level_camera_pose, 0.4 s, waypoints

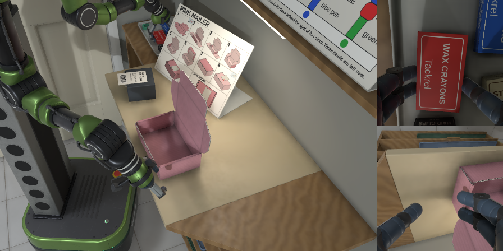R -81 830 617, 32 85 42, -52 -21 83, 43, tips 0 -31 145, 12 29 146, -12 29 146. L -127 931 1553, -5 99 13, 95 0 31, 50, tips 0 33 145, 12 -34 147, -12 -34 147. Base. Camera 961, 1 70 71, 100 -1 0
R480707404532585542448479583043t500500500i500500500m500500500 L468733638495599513595500531050t500500500i500500500m500500500 B500500500

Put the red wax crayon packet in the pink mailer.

Rt500501499i500499499 L463712623487599506596511525035t500488497i500512498m500512498
